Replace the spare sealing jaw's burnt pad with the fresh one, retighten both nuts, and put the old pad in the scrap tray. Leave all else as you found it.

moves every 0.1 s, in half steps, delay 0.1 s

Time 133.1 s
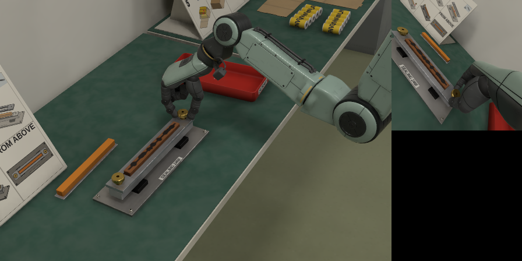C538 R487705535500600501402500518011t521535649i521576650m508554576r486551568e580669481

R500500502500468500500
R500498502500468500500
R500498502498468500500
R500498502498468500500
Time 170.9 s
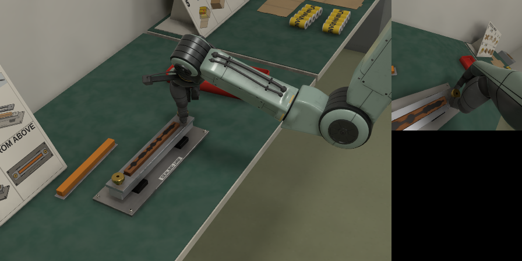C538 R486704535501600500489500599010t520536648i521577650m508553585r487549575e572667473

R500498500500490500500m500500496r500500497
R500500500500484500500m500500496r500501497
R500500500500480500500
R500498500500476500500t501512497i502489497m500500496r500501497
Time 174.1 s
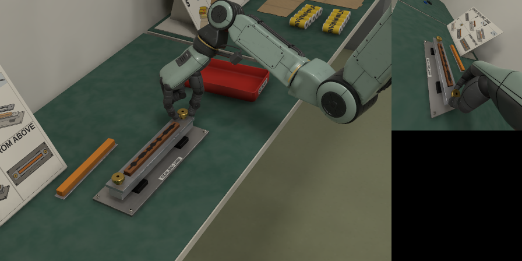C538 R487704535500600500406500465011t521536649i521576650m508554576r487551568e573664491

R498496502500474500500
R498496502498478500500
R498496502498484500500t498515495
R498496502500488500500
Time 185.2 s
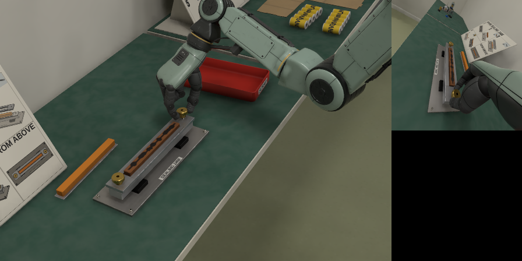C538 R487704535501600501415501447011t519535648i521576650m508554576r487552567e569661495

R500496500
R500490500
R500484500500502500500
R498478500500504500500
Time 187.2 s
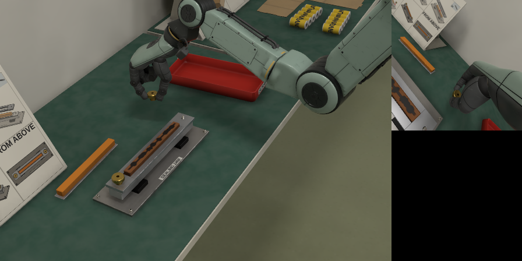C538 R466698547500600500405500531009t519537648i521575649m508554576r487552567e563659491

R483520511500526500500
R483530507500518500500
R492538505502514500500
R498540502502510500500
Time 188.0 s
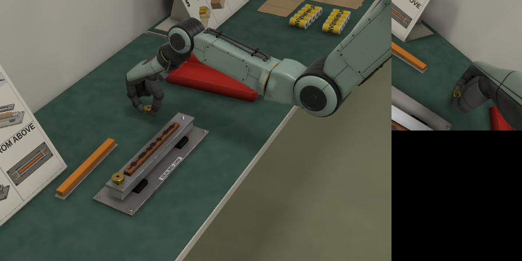C538 R463713549501600500414501550009t521537648i521575649m508554576r487552567e562659489

R500516500t500507498i501494498
R500510500500502500500t500505499i500495499
Ri500495499
Rm500500501r500499501
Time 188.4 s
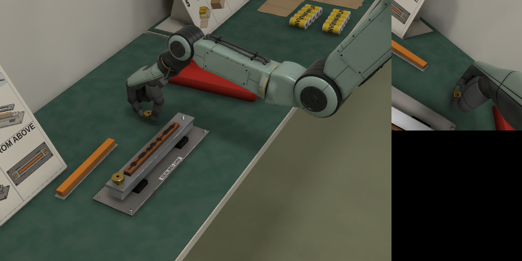C538 R463716549500600500415500552010t520536648i521576650m508554576r487552567e562660489

hold
hold
R500502500
R500504500
R500504500502500500500
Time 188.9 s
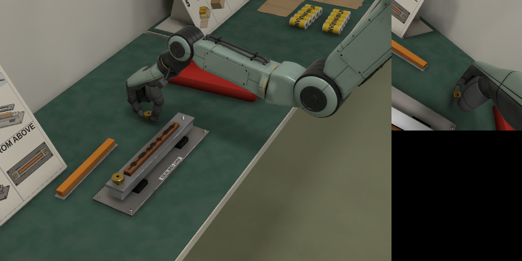C538 R463716549500600500415500552010t520536648i521576650m508554576r487551568e562660489

R500504500
R500504500
hold
R500500500
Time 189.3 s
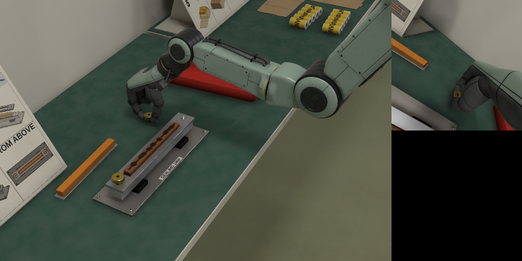C538 R463717549500600501415500552010t520536648i521576650m508554576r487551568e562660489

R500502500
hold
hold
R500502500
hold
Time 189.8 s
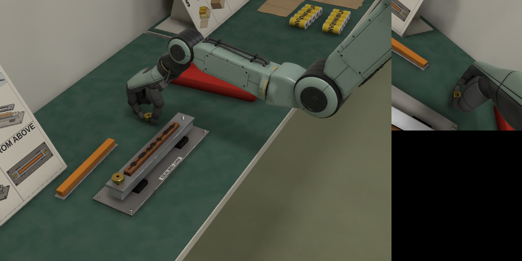C538 R463717549500600501415500552010t520536648i521576650m508554576r487551568e562660489

R500502500
R502502500
R502504500
R500504500
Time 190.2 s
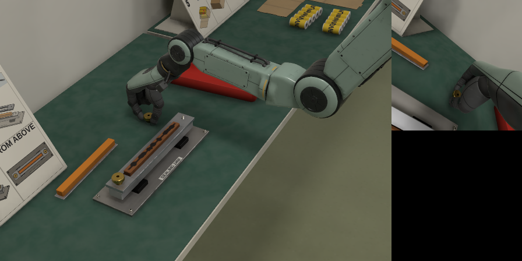C538 R463718549500600501415500552010t520536648i521576650m508554576r487551568e562660489

R500500500t500507499i501493499
Rt500508498
hold
Rt501508498i501492498
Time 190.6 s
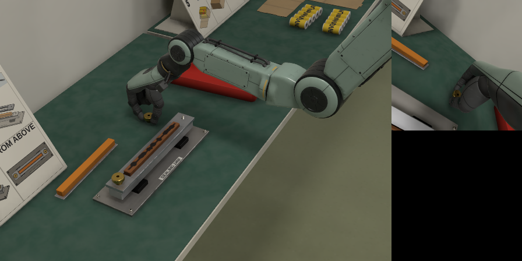C538 R463718549500600501415500552009t520537648i521576650m508554576r487551568e562660489

Rm500501499
hold
Rt501507498i501493498r500500499
Rt500503499i500497499m500499500r500500499
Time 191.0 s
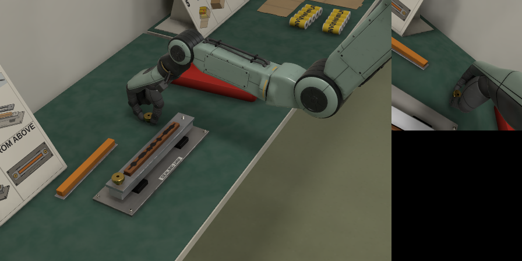C538 R463718549500600501415500552009t520537648i521576650m508554575r487551568e562660489

Rt499500500i500501500m500499501r500500501
Rt500499500r500500501
Ri500501500
Rt500499500i500501500
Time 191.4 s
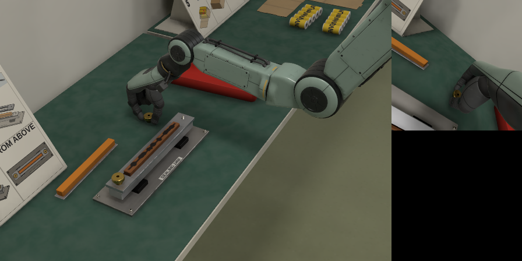C538 R463718549500600501415500552012t520535648i521578650m509553576r487551568e562660489

Rt500498500i499502500
Rt500494500i499506500m500500502r500499502
Ri499506500m500500505r500498506
Rt500497500i499506500m500499504r500497508
Ri500501500m499499509r500499507
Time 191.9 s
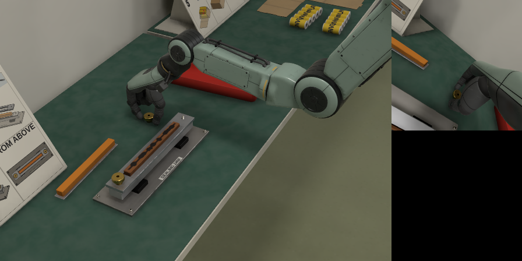C538 R463718549500600501415500552020t519530648i520584650m509553580r487549574e562660489

Rt500497500i500502500r500500505
Rt500495500i500503500r500500503
Rm500500503
Rm500500503r500500501
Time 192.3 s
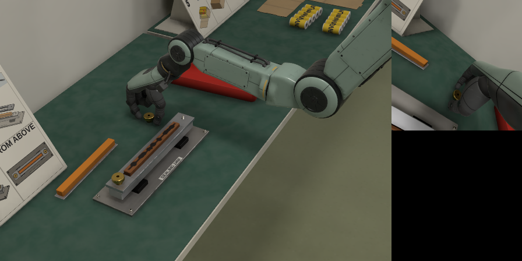C538 R463718549500600501415500552025t519526648i520587650m508552587r487548579e562660489

hold
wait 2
R500494500
R500488500500502500500
R500480500
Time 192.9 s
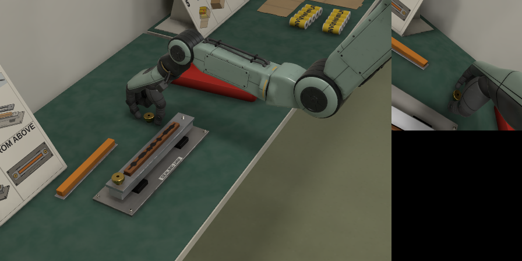C538 R463717549500600501415500552026t519525648i520588650m508552589r487549579e562660489

R500472500
R500460500498502500500
R500450500498504500500
R500442500500504500500
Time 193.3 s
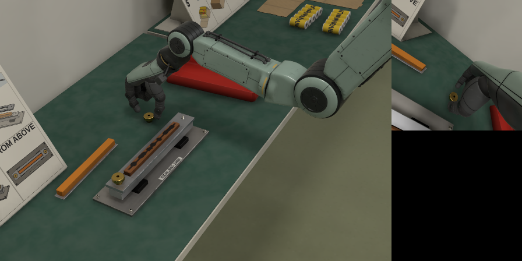C538 R463710549500600500416500554026t519525648i520588650m508552589r487549579e561660489

R500440498500504500500
R497440486498504500500
R494446471498506500500
R491464459500518500500
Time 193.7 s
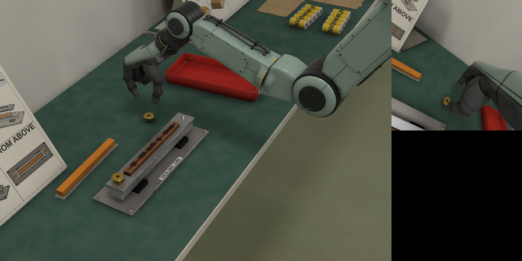C538 R463696547499600500418500557026t519525648i520588650m508552589r487549579e560659488

R490482451500528498500
R489494441500530498500
R487498435500528500500
R489500433500526500500
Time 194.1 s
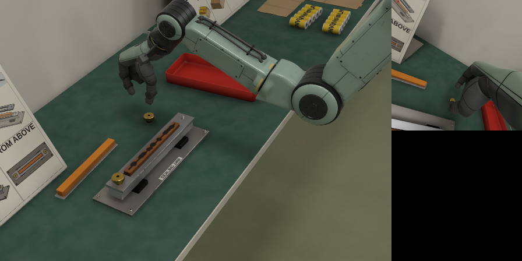C538 R460693535499600500431500572026t519525648i520588650m508552589r487549579e559661480

R493500433500526498500
R493502433500526498500
R489502433498524498500
R487500431498524500500
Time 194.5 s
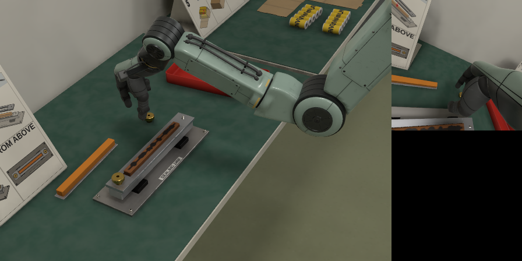C538 R458693521500600500447500585026t519525648i520588650m508552589r487549579e557661473

R489498431500526500500
R491500433500526498500
R489498433500526498500
R487498433500526500500
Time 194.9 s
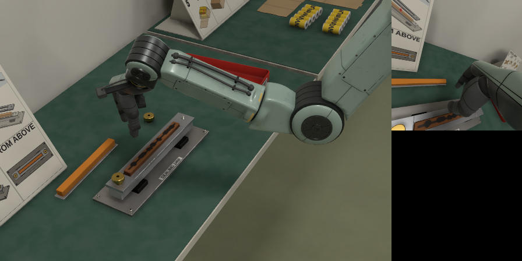C538 R456693506500600500465500594026t519525648i520588650m508552589r487549579e552659466

R487500433498526500500
R487500433498526498500
R489500435500526498500
R491500441500528498500
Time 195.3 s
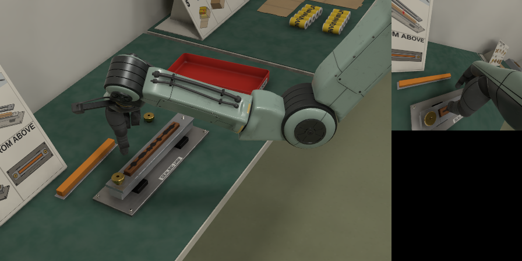C538 R453693491500600500485500599026t519525648i520588650m508552589r487549579e546655459

R494504449498528500500
R496508456498520500500
R497514464500512498500
R498522478500508498500
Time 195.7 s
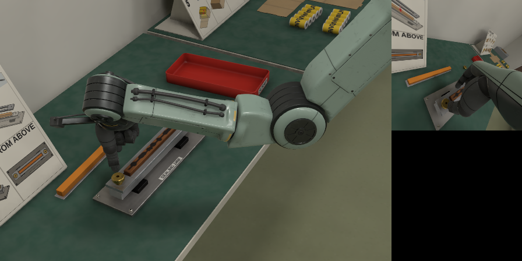C538 R452694479500600500503500600026t519525648i520588650m508552589r487549579e540651454

R499526490498506500500
R500522500498504500500
R502514502
R502506500500502500500
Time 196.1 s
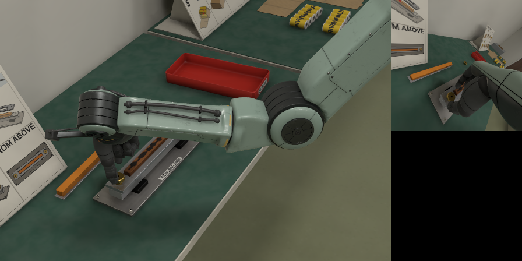C538 R452699478500600500507500600026t519525648i520588650m508552589r487549579e539651454

hold
hold
hold
R500506502500498500500i500499500
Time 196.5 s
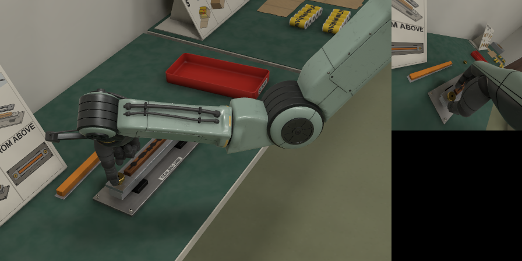C538 R452699477500600500508500600026t519525648i520588650m508552589r487549579e539650454

R500514502500494502500t500501500i500498500
R500520500500492502500t500504499i500495499m500501499
R500520500500494500500t500501500i500498500m500501500
R498518500500494500500t500502500i500497500
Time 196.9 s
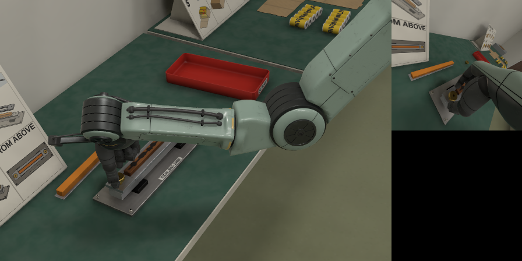C538 R452703478500600500504500600023t519527648i520585650m508552589r487549579e541652454

R500514500500494500500t501506500i501493499m500500499r500500498
R500508500t500500501i500499500m500500501r500500501
Rt500499500i499502500r500500501
hold
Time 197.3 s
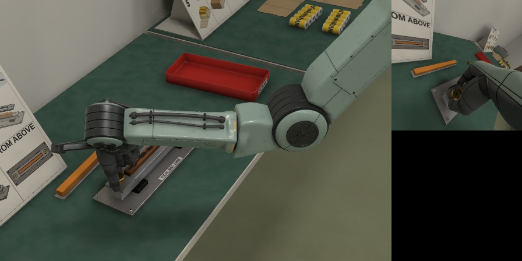C538 R451705478500600500500500600019t520529649i520582650m508552589r487549579e542652454

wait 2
Rt500501500i500499500
R502500500t501507499i501493499m500500498r500500498
Rt501514497i502487497m500499496r500500496
Rt502521495i503479495
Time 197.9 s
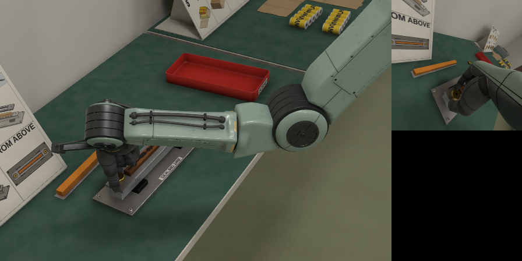C538 R452705477500600500501500600017t520531648i520581649m508552589r487549579e542653454

Rt501521494i503480494m500500496r500500496
Rt502521494m500500496r500500497
R500500500500498500500t501521494i503481494m500500496r500500497
R502498500500494500500t501522494m500500496r500500497
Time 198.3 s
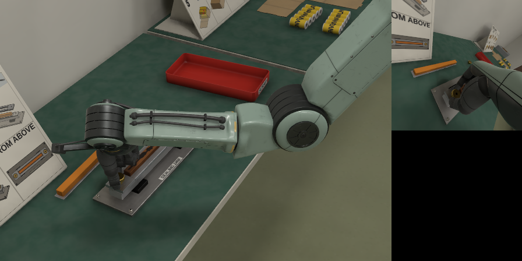C538 R451705477500600500500500600010t520535647i521576648m508552583r487549574e542653454

R502498500500490500500m500500496r500501497
R502500500500484500500i503480493m500500496r500501497
R502500502500480500500
R502500502500476500500m500501497r500501497
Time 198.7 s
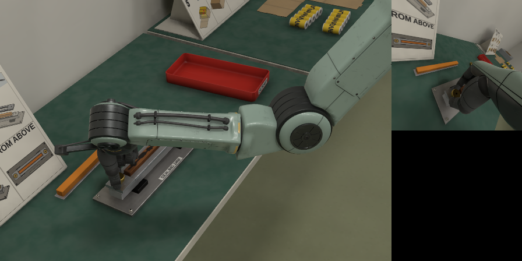C538 R452705477500600500491500600009t521536648i521576649m508552578r487550570e545655455

R502500502500472500500
R502500502500468500500
R502500502500466500500m500501499r500501499
R502500502500466500500
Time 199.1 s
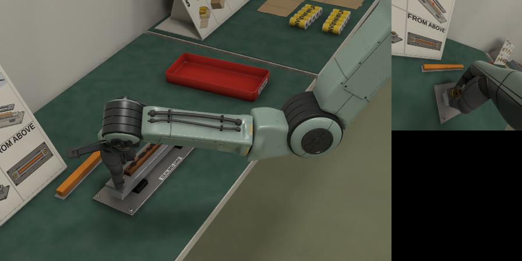C538 R452705477500600500469500595010t521536648i521576649m508553576r487551568e551659456

R500500502500466502500
R502498502500466502500
R502498502500466500500
R500500502500466500500
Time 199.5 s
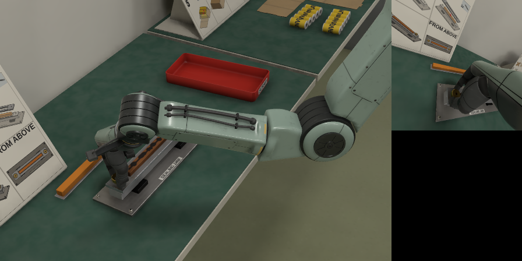C538 R452705477500600500446500584010t522536648i521576649m508554575r487551567e558663458

R502500502500466502500
R502500502500466502500
R500500502500466500500
R500500502500466500500
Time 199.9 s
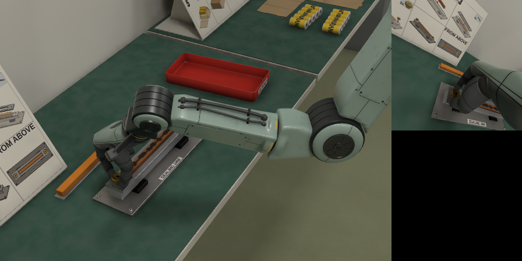C538 R452705477500600500426500567010t522536648i521576649m508554575r487551567e562665460

R500500502500466502500
R500500502498466502500
R500500502498466500500
R500500502500466500500
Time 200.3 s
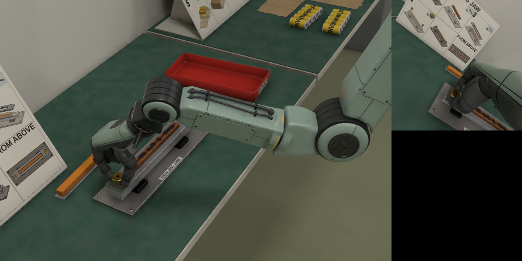C538 R452705477500600500411500546010t522536648i521576649m508554575r487551567e565666462

R500500502500466500500
R500500502500466500500
R500500502500466502500
R500500502500466502500t499521493
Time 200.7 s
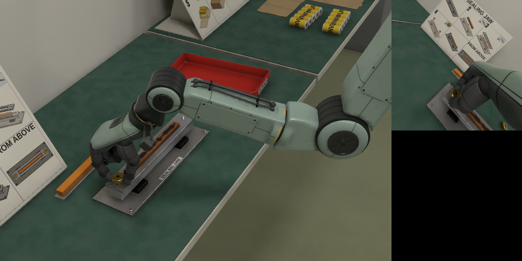C538 R452705477500600500402500522010t522536648i521576649m508554575r487551567e566666465

R500500502498468500500
R500500502498466500500
R500500504500466500500
R500500504500466500500
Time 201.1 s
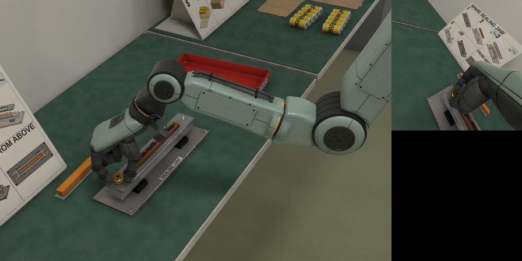C538 R452705477500600500400500496010t521536648i521576649m508554575r487551567e564665468

R500500502500468500500
R500500502500470500500
R498500504498472500500
R498500504498476500500
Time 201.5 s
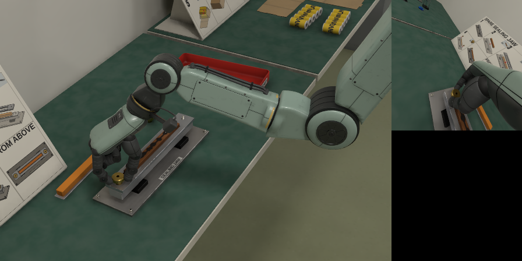C538 R452705477500600500404500473010t521536648i521576649m508554575r487551567e561664470

R498500502500482500500
R498500502500486500500
R498500502500490500500
hold
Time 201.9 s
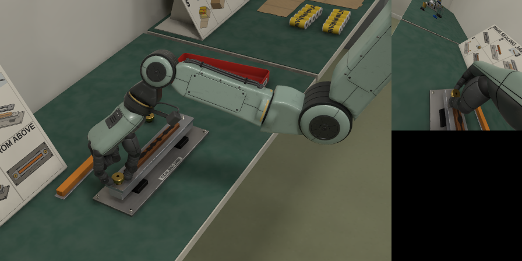C538 R452705477500600500408500460010t521536648i521576649m508554575r487551567e559663472

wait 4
Rt499512497i502488497
Rt500501500i500499500
Rt500499500i500501500
hold
Rt499500500i500501500
Rt499500500
Rt499496500i499504500
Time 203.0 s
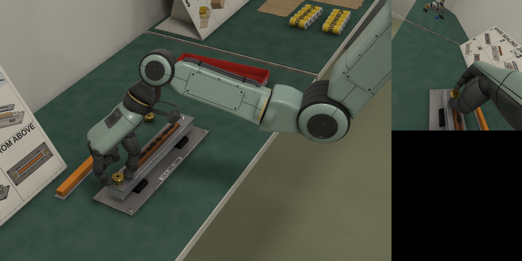C538 R452705477500600500409500460014t521533648i521578649m508554575r487551567e559662472

Rt499493500i499507500m500499506r500498505
Rm500499507r500499506
Rm500501508r500499506
R500500500500504500500t499498500m500500507r500499507
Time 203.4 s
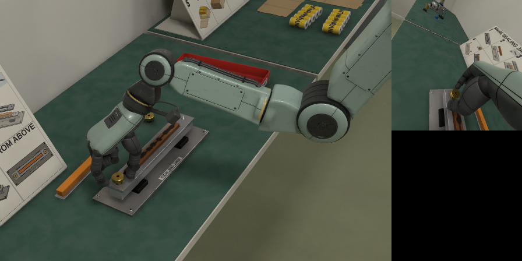C538 R452705477500600500409500460023t520527648i520585649m508553582r487550573e559662472

R502500500500512500500m500499506r500499506
R502498500500520500500i500500501m500499505r500499505
R500498500500530500500
R500498500500540500500
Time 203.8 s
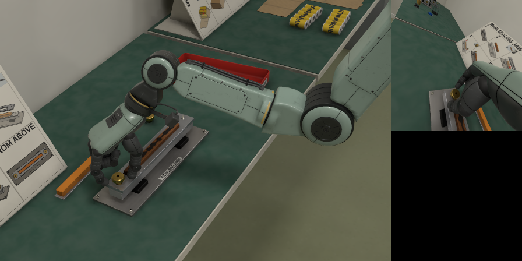C538 R452705477500600500403500474024t520526648i520586650m508552589r487549579e562664470

R500500498500550500500
R500500500500556500500
R500500500500556500500
R500500500502556500500
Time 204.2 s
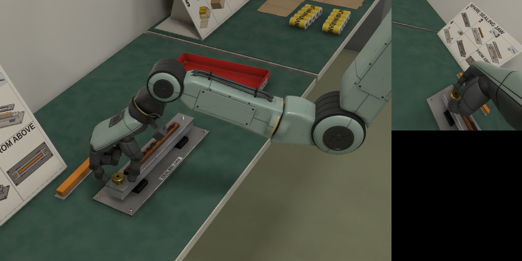C538 R452705477500600499401500515024t520526648i520586650m508552589r487549580e565666466

R500498500502558500500
R500498500502558500500
R500500498502556498500
R500500498502556498500
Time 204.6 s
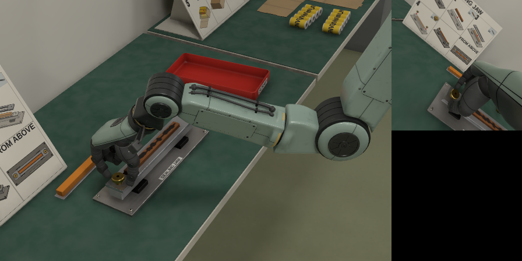C538 R452705477500600499417500555024t520526648i520586650m508552589r487549580e564665461

R498500500500558500500
R498500500500558500500
R500500500502556498500
R500500500502556498500
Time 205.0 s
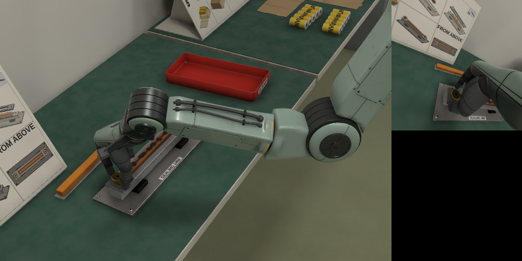C538 R452705477499600500449500586024t520526648i520586650m508552589r487549580e557662458

R500502500500558498500
R500502500500554498500
R500500500500546498500
R500500498500536498500
